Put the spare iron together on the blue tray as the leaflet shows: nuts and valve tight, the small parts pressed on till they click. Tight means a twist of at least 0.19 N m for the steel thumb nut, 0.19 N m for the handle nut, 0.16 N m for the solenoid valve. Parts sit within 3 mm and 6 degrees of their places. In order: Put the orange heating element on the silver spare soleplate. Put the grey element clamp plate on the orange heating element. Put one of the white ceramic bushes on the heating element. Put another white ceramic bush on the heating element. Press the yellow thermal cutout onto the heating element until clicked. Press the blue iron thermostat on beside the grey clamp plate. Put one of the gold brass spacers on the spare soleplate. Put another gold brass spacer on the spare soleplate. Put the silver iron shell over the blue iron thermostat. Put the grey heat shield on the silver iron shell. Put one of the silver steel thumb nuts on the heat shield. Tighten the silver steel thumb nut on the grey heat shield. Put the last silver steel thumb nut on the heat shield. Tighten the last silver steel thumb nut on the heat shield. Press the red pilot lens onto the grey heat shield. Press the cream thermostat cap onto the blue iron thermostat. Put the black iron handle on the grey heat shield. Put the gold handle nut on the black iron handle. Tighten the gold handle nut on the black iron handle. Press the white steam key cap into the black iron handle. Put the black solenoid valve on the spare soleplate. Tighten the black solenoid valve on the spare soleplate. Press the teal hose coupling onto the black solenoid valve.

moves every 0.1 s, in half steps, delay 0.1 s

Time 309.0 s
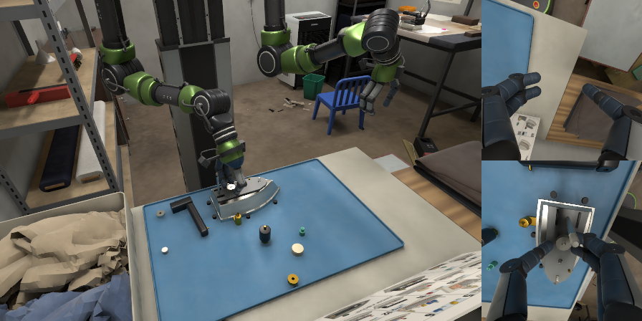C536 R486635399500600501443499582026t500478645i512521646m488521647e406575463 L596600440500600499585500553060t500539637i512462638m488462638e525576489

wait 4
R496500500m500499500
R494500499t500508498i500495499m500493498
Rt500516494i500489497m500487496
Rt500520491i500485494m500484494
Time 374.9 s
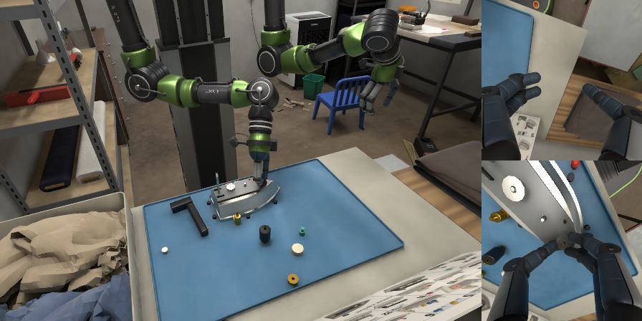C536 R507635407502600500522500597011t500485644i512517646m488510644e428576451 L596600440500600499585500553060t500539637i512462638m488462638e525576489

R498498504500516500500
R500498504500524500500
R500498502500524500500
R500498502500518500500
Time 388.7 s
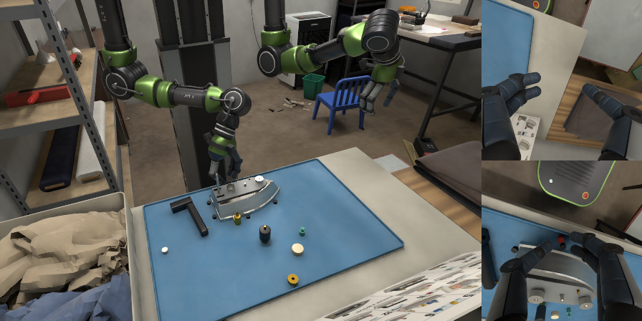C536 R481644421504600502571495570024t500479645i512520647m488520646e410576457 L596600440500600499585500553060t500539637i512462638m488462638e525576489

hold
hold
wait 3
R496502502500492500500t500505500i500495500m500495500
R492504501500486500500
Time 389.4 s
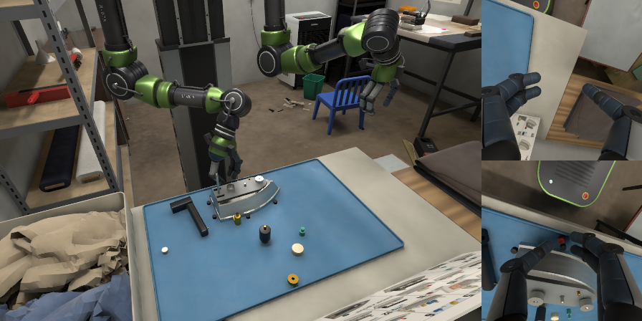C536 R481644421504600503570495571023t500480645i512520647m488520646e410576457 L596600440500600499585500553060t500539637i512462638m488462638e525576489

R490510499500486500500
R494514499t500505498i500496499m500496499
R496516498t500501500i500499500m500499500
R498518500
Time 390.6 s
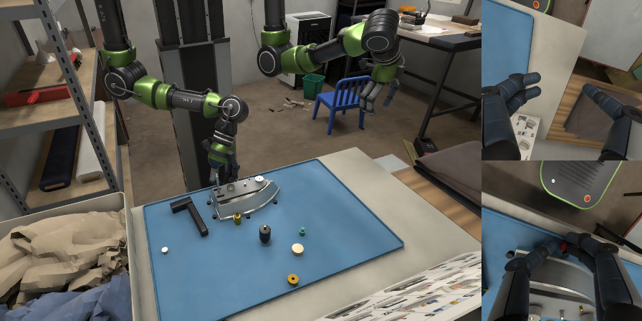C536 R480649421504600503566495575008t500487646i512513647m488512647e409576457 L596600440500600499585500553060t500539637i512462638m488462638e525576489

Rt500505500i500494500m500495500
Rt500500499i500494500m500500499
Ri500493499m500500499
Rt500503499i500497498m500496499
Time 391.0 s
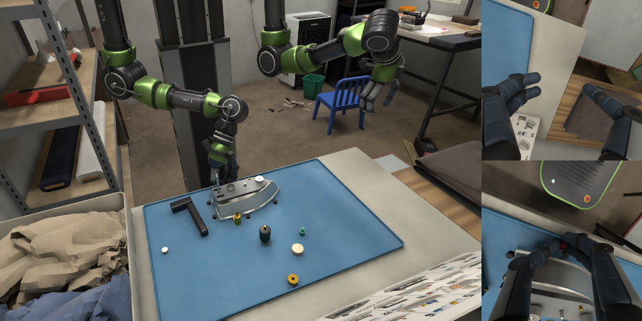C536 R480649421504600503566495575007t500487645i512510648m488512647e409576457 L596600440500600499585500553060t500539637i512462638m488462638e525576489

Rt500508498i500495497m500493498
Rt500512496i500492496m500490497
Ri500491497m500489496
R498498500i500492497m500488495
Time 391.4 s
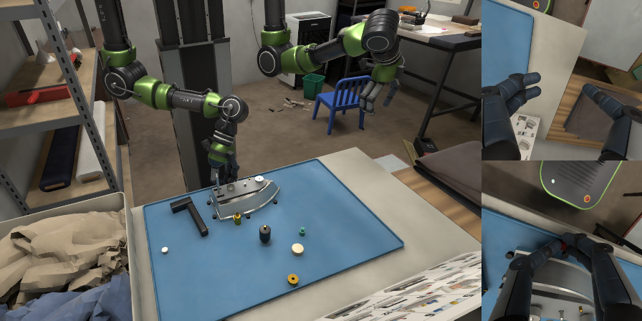C536 R480649421504600503566495575001t500492644i512508646m488513648e409576457 L596600440500600499585500553060t500539637i512462638m488462638e525576489

R498486500m500486495
R500470500500498500500
R502454498500484498500i500496498m500486494
R508444497500468498500t500505498m500488495
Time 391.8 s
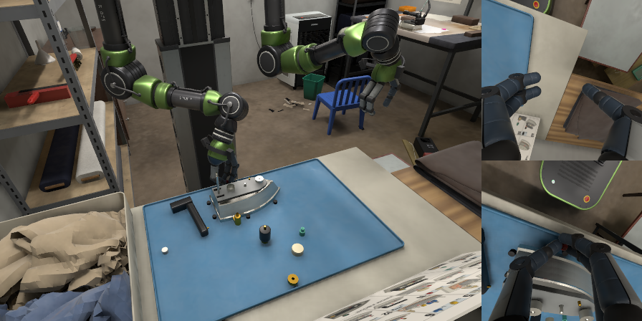C536 R481644421504600504562494578000t500492644i512503644m488512648e408576457 L596600440500600499585500553060t500539637i512462638m488462638e525576489

R513444495500450498500t500502499i500501500m500491496
R521446492498440498500t500501500i500502501
R528454484500434498500m500492497
R536458477500432496500t500503499
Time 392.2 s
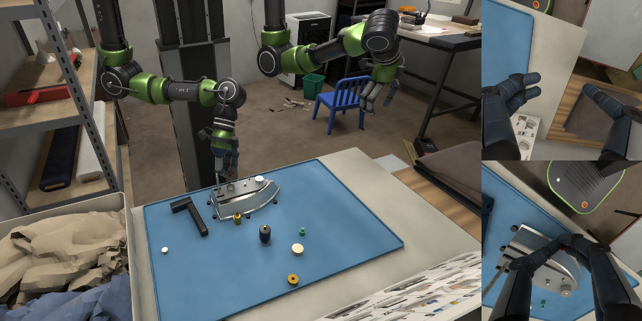C536 R484636419504600505535494593001t500490645i512504645m488512647e406576458 L596600440500600499585500553060t500539637i512462638m488462638e525576489

R541466474500430496500
R545470472498430496500
R547478472498430496500
R549484470498432496500
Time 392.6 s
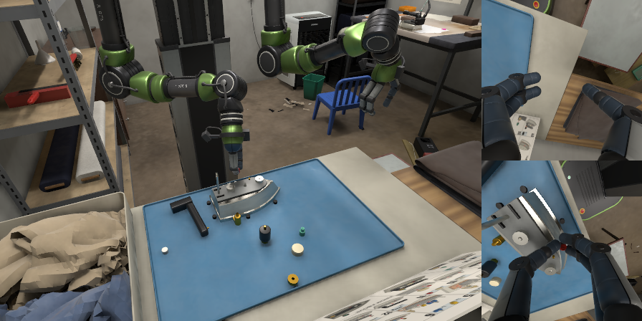C536 R491631414503600507493493600001t500490645i512505645m488512647e408576458 L596600440500600499585500553060t500539637i512462638m488462638e525576489

R545496474500444498500
R538508477500458498500
R523516486500476498500
R511514495
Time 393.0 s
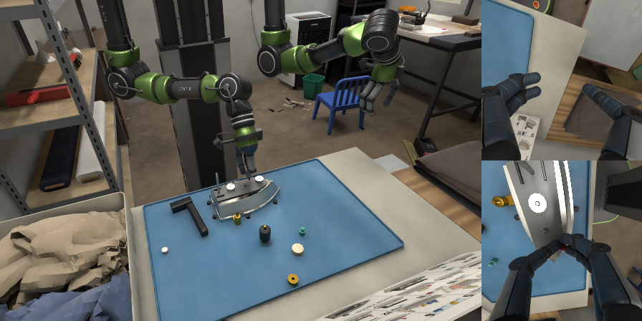C536 R498631410502600508465493594001t500490645i512505645m488512647e413576456 L596600440500600499585500553060t500539637i512462638m488462638e525576489

R502508500
hold
hold
R498500502
hold
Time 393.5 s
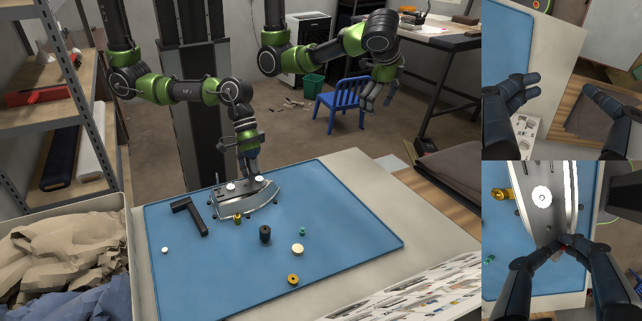C536 R499633409502600508464493593001t500490645i512505645m488512647e413576456 L596600440500600499585500553060t500539637i512462638m488462638e525576489

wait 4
R492502503
R486502503498500502500
R486502503
hold
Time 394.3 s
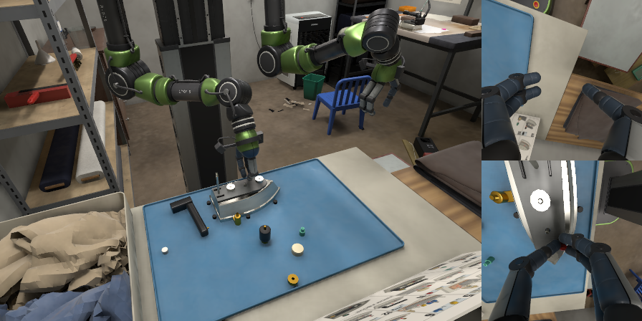C536 R497633410501600507464494593001t500490645i512505645m488512647e412576457 L596600440500600499585500553060t500539637i512462638m488462638e525576489

hold
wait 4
R500498500
R502496498502500500500
hold
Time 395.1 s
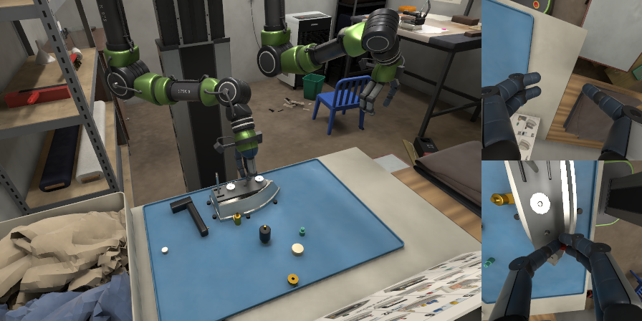C536 R497633409501600507464493593001t500490645i512505645m488512647e412576457 L596600440500600499585500553060t500539637i512462638m488462638e525576489

hold
hold
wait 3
R500500502500500498500
R500502502
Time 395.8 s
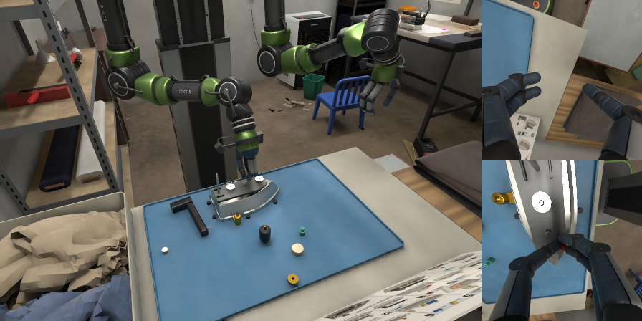C536 R498633409502600508464493593001t500490645i512505645m488512647e412576457 L596600440500600499585500553060t500539637i512462638m488462638e525576489

R500504502498500498500
R498506502
R498506502
R498508502
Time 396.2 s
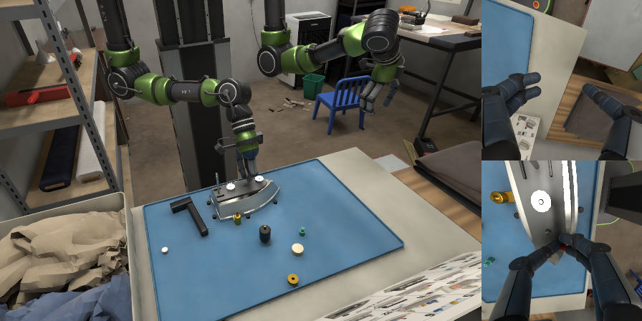C536 R498634409502600507464494593001t500490645i512505645m488512647e412576457 L596600440500600499585500553060t500539637i512462638m488462638e525576489

hold
hold
hold
hold
R498502500
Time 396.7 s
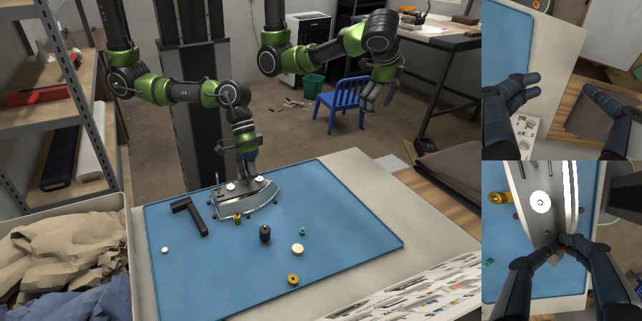C536 R498634409502600507464494593001t500490645i512505645m488512647e412576457 L596600440500600499585500553060t500539637i512462638m488462638e525576489

hold
R498504500
Rt500504498m500495498
Rt500504499
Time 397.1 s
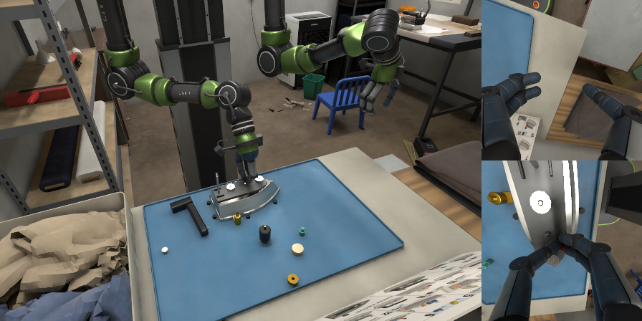C536 R498635409502600507464494593000t500492644i512505645m488509646e412576457 L596600440500600499585500553060t500539637i512462638m488462638e525576489

hold
hold
R498502500
R498504500i500499500m500497499
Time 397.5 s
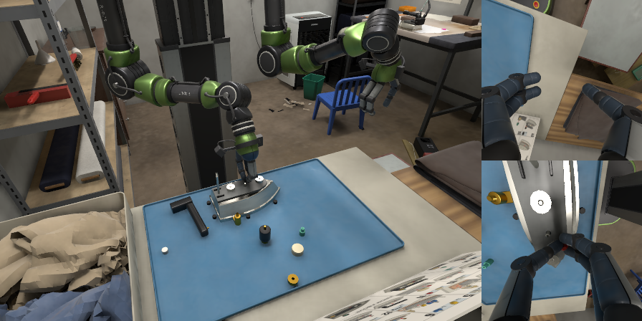C536 R498635409502600507464494593000t500494644i512505645m488509646e412576457 L596600440500600499585500553060t500539637i512462638m488462638e525576489

Rt500502499m500495499
R498504502
hold
hold
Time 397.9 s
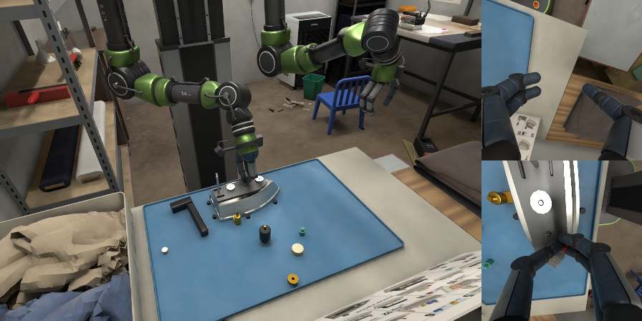C536 R498635409502600507464494593000t500494644i512505645m488509646e412576457 L596600440500600499585500553060t500539637i512462638m488462638e525576489

R498506502t500503499i500498499m500495498
R498508502t500504499i500497499m500495498
Rt500505498m500495498
Rt500505498i500497499m500495498
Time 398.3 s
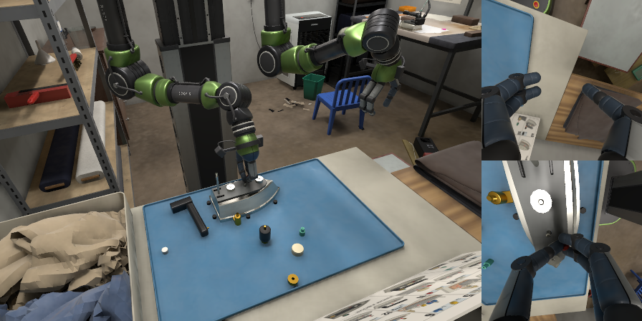C536 R498636409502600507464494593000t500496643i512502644m488506645e412576457 L596600440500600499585500553060t500539637i512462638m488462638e525576489

Rt500505498i500497499m500494498
hold
Rm500498499
Rm500499500
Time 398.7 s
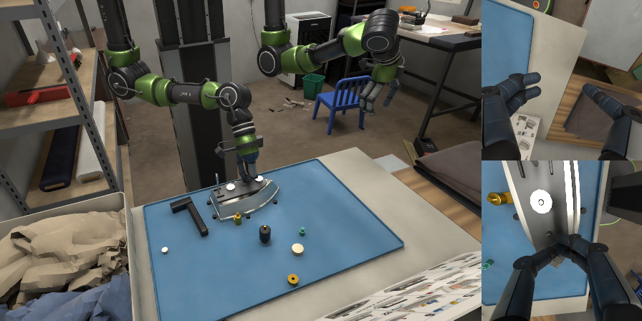C536 R498636409502600507465494593000t500500641i512500644m488501643e412576457 L596600440500600499585500553060t500539637i512462638m488462638e525576489

R498506504t500501500i500499500m500499500
R500508502t500502500i500499500
Ri500499500m500499500
R500508502i500499500m500499500
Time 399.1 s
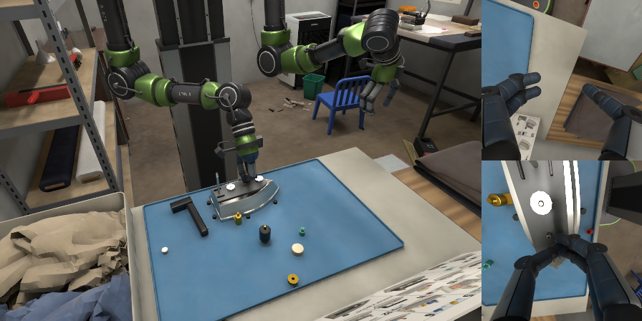C536 R498636409502600507465494593000t500501641i512499643m488500643e412576457 L596600440500600499585500553060t500539637i512462638m488462638e525576489

Ri500499500m500498500
Rt500502499i500499500
hold
hold
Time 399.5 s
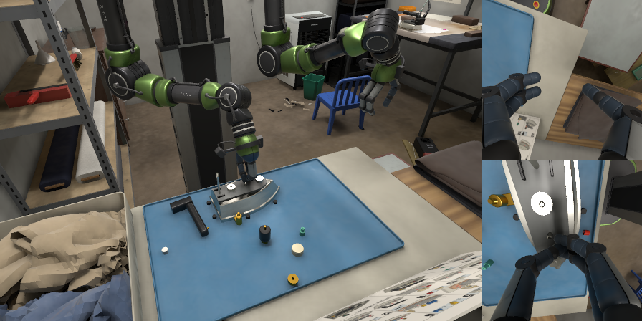C536 R498636409502600507465494593000t500502641i512497643m488498643e412576457 L596600440500600499585500553060t500539637i512462638m488462638e525576489

Rt500501500
R498504504
R496496502t500493502i500507502m500507502
R496486500t500483504i500516503m500516503
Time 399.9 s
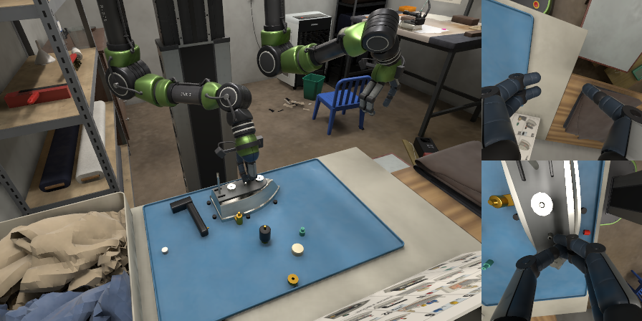C536 R498636409502600507464494593000t500502641i512497643m488498643e412576457 L596600440500600499585500553060t500539637i512462638m488462638e525576489

R496476500t500482504
R498470500t500482504i500516503m500517503
R498478502t500489502i500512502m500512502
hold
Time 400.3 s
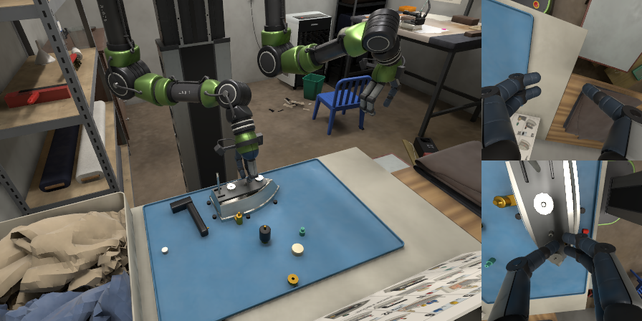C536 R498633409502600507464494593013t500484645i512513646m488514646e412576457 L596600440500600499585500553060t500539637i512462638m488462638e525576489

hold
hold
hold
hold
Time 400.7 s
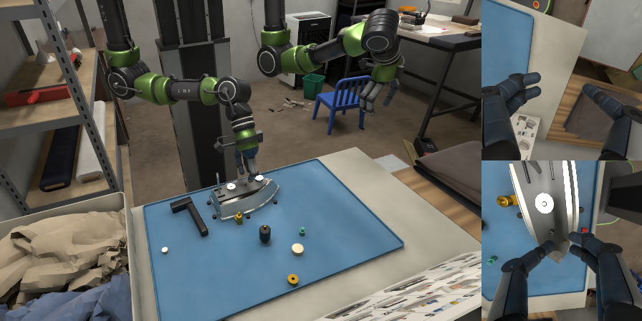C536 R498632409502600507464494593022t500480646i512519647m488519647e412576457 L596600440500600499585500553060t500539637i512462638m488462638e525576489

hold
Lt500500501
Lt500507505i500494505m500494505
Lt500519509i500481509m500481509
Lt500529508i500471508m500471508
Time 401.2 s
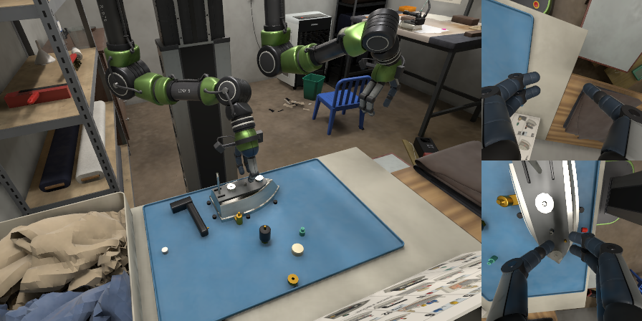C536 R498632409502600507464494593022t500480646i512519647m488519647e412576457 L596600440500600499585500553085t500552644i512450645m488449645e525576489

Lt500525505i500473504m500473504
hold
Lt500509499i500492499m500492499
hold
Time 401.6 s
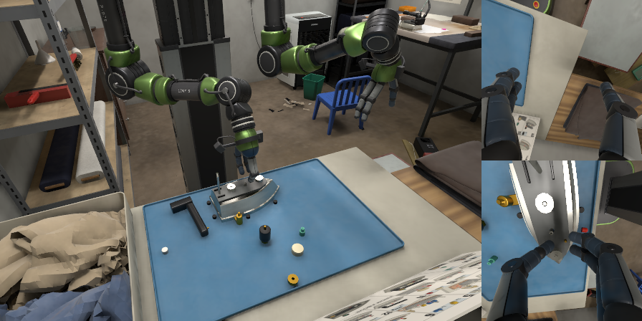C536 R498632409502600507464494593022t500480646i512519647m488519647e412576457 L596600440500600499585500553126t500573646i512427647m488427647e525576489

hold
Lt500495500i500506500m500506500
Lt500488500i500512500m500512500
Li500512500m500512500
Lt500490500i500511500m500511500
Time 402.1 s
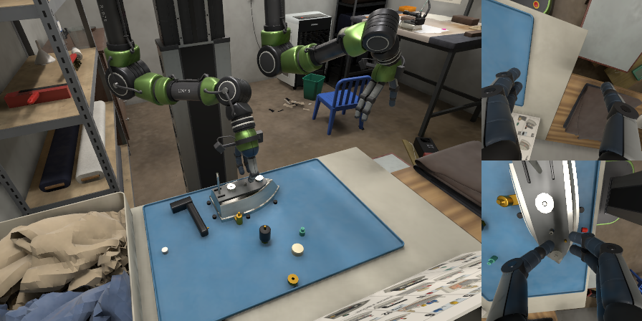C536 R498632409502600507464494593022t500480646i512519647m488519647e412576457 L596600440500600499585500553110t500565646i512437647m488437647e525576489

Lt500490500i500511500m500511500
Lt500489500i500512500m500512500
Lt500490500i500511500m500511500
Lt500490499i500512500m500512500
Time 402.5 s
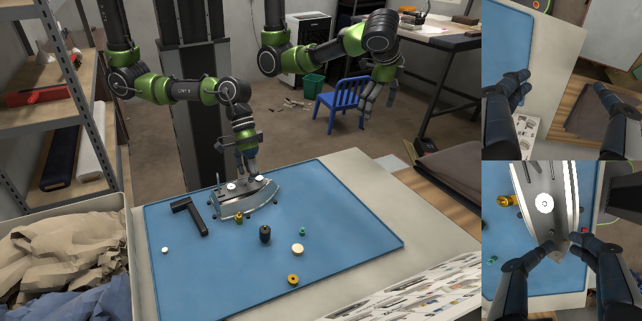C536 R498632409502600507464494593022t500480646i512519647m488519647e412576457 L596600440500600499585500553088t500554646i512449647m488449647e525576489

Lt500490500i500512500m500512500
Lt500489500i500512500m500512500
Lt500488500i500512500m500512500
Lt500488500i500512500m500512500
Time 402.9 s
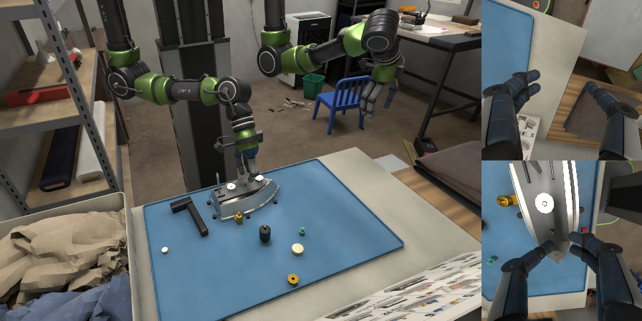C536 R498632409502600507464494593022t500480646i512519647m488519647e412576457 L596600440500600499585500553059t500540646i512464647m488464647e525576489

Lt500488500i500512500m500512500
Lt500488500i500512500m500512500
Lt500487500i500513500m500513500
Lt500487500i500507500m500507500
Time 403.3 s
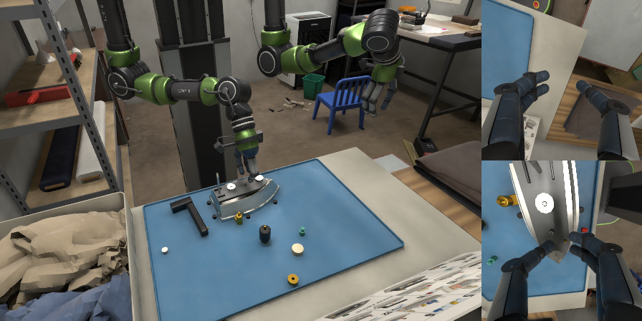C536 R498632409502600507464494593022t500480646i512519647m488519647e412576457 L596600440500600499585500553030t500525646i512478647m488478647e525576489

Lt500494500i500506500m500506500
Lt500497499i500501499m500501499
Lt500494497i500506498m500506498
Lt500497499i500502499m500502499
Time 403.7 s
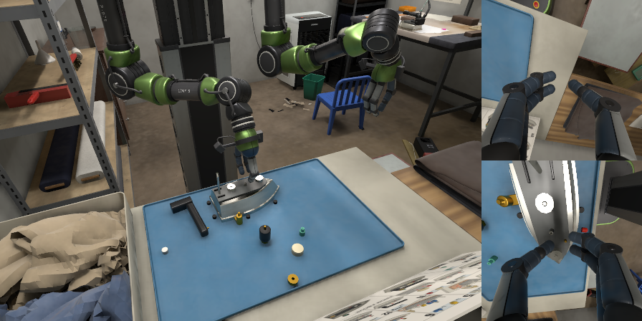C536 R498632409502600507464494593022t500480646i512519647m488519647e412576457 L596600440500600499585500553018t500518645i512483646m488483646e525576489

Lt500493498i500505499m500505499
Lt500490496i500508497m500508497
R498492502 L492502501498500500500t500488495i500510497m500510497
R498472502 L472512497492500499500t500505503i500497502m500497502
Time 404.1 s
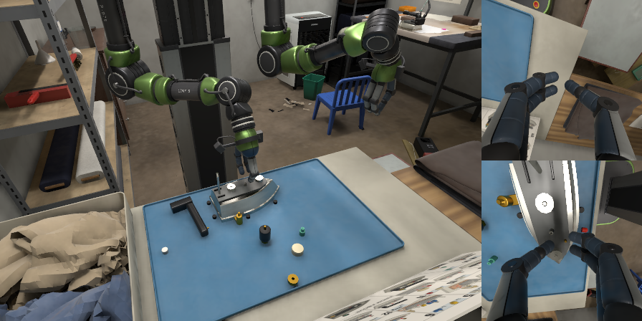C536 R498632409502600507464494593022t500480646i512519647m488519647e412576457 L596600440500600499585500553000t500507641i512492644m488492644e525576489

R496444502500504500500 L444524495486500499500
R488416497500514500500 L410536492478498496500
R475404490498524502500 L386544491472498495500t500504501
R450416473498532502500 L376548493468498495500
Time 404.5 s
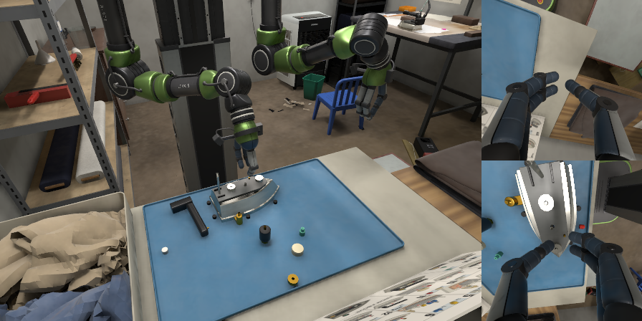C536 R496619408503600507471494595022t500480646i512519647m488519647e412576457 L583606438503599488585504553013t500516646i512486647m488486647e516576500

R430442457496534504500 L376550495466500497500
R415470442498534504500 L376548495466500497500
R408490435496534504500 L376548493466500497500
R402500431496534504500 L376546491466498497500
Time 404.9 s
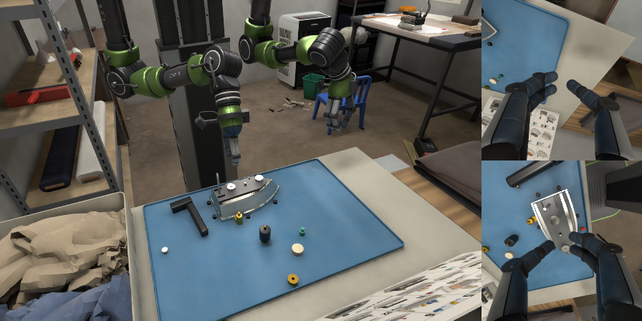C536 R485612400503600505488495599022t500480646i512519647m488519647e410576459 L564613437505596471585511552013t500516645i512486647m488485647e509571522

R400504430496534504500 L379546489466498497500
R400504432496534504500 L379546489466500499500
R404504435496532504500 L378550491466500499500
R411508440496530504500 L380552493468500499500
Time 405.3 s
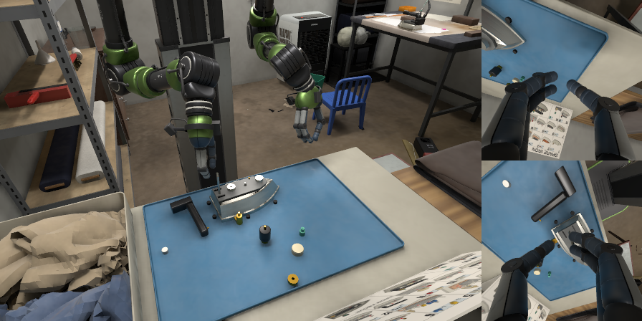C536 R466612387502600502512497599022t500480646i512519647m488519647e409576464 L541622434508587451585520550014t500516645i512485647m488485647e524565538

R421512444496528504500 L384552495468500497500
R440516458498520504500 L384554491468500497500
R459514470498512504500 L383556489468500497500
R477510486 L379556487468500497500
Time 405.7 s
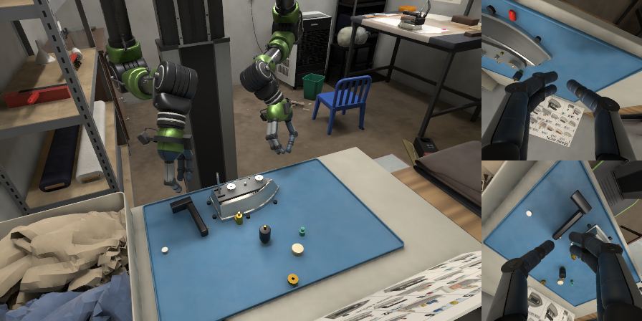C536 R454615379500600501525499597022t500480646i512519647m488519647e411576465 L521632432511575435585527545014t500516645i512485647m488485647e547566528

L379554487470500497500
L390550490472500497500
L410544492478500500500
L440534494
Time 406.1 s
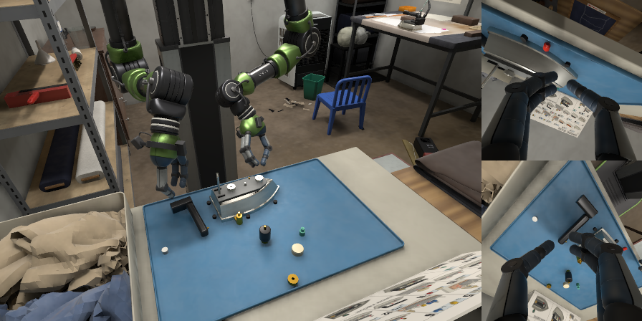C536 R453615378500600501526499597022t500480646i512519647m488519647e411576465 L502640430513562423585533541014t500516645i512485647m488485647e547572509

L468522497
L486512499500500500500
hold
hold
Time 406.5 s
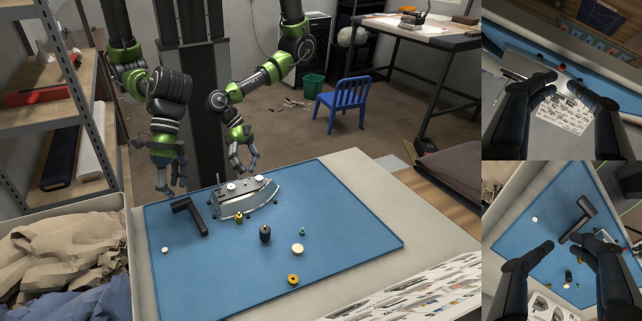C536 R453615378500600500525500597022t500480646i512519647m488519647e411576465 L498643429513561422585534540014t500516645i512485647m488485647e544573506

R500500500
hold
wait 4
L498508496
L495516487500498500500
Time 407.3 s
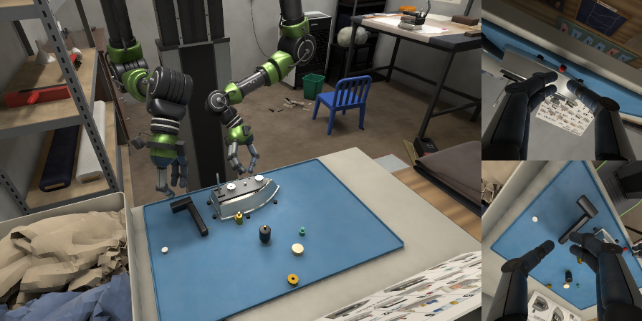C536 R453615378500600500525500597022t500480646i512519647m488519647e411576465 L497644429513561422585534540014t500516645i512485647m488485647e544573506

L498522482
L500524480
L503522486
L503518490
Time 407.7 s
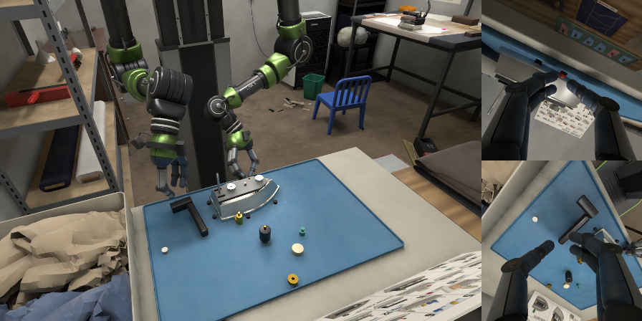C536 R453615378500600500525500597022t500480646i512519647m488519647e411576465 L497648425513561422585533541014t500516645i512485647m488485647e540574505

L502512496
hold
hold
hold
